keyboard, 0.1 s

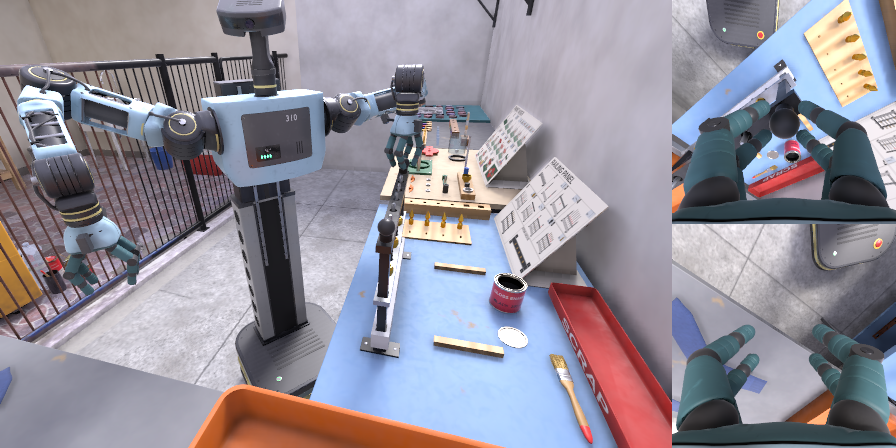R -469 396 531, 0 100 0, 93 0 37, 59, tips 19 -38 131, 19 37 131, -19 37 131, -19 -37 131. L 188 291 916, 0 100 0, 78 0 62, 28, tips 19 22 131, 19 -22 131, -19 -22 131, -19 22 131. Base. Camera 618, -1 47 88, 100 3 0

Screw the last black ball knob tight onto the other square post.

L> x10
